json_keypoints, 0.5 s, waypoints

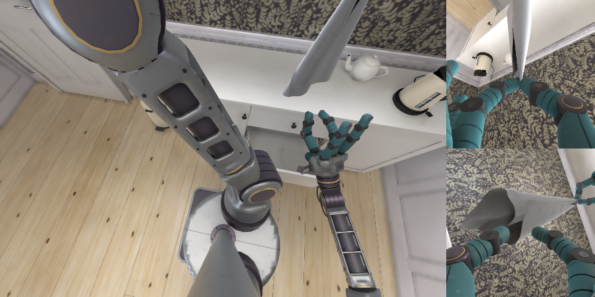R 238 482 1147, -44 73 53, 29 -44 85, 42, tips 0 -36 232, 37 164 206, 0 34 235, -37 164 206. L 171 614 1596, 31 39 -87, -79 61 0, 0, tips 0 13 232, 37 -124 232, 0 -14 236, -37 -124 232. Camera -38 59 1739, -7 36 -93, 98 19 0
{"right": {"points": [290.5, 394.7, 1084.0, 228.7, 495.5, 1121.0, 246.8, 468.4, 1173.5], "thumb": [0.0, -36.3, 232.1], "index": [36.8, 164.3, 206.2], "middle": [0.0, 33.8, 234.5], "ring": [-36.8, 164.2, 206.3]}, "left": {"points": [134.3, 566.3, 1700.1, 163.1, 619.7, 1596.2, 179.0, 607.5, 1596.2], "thumb": [0.0, 12.8, 232.1], "index": [36.8, -124.0, 231.9], "middle": [0.0, -13.9, 236.3], "ring": [-36.8, -124.0, 231.9]}}

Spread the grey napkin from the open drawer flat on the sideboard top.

{"right": {"points": [289.6, 394.3, 1083.7, 229.9, 496.0, 1121.5, 246.6, 468.2, 1173.3], "thumb": [0.0, -36.4, 232.1], "index": [36.9, 164.6, 206.2], "middle": [0.0, 33.5, 234.4], "ring": [-36.9, 163.9, 206.4]}, "left": {"points": [134.6, 565.9, 1699.9, 163.4, 619.7, 1596.1, 179.4, 607.4, 1596.1], "thumb": [0.0, 0.1, 226.9], "middle": [0.0, 7.5, 227.0]}}
